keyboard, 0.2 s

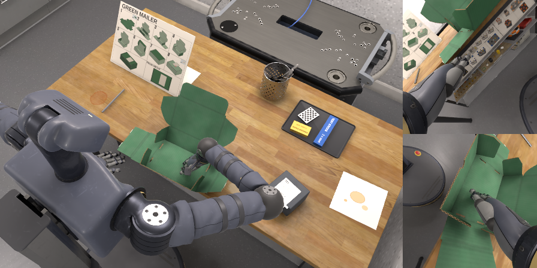R 6 1277 641, 33 91 -26, -70 42 58, 28, tips 55 104 74, 26 141 100, 4 154 102, -18 145 97, -40 123 85. L -401 1369 695, 11 99 8, -77 14 -62, 28, tips 56 -104 75, 27 -144 96, 4 -150 106, -18 -145 97, -40 -123 85. Base. Camera 2063, 0 83 55, 100 0 0

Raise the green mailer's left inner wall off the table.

R> x4 L> d7 r8 w10 x1
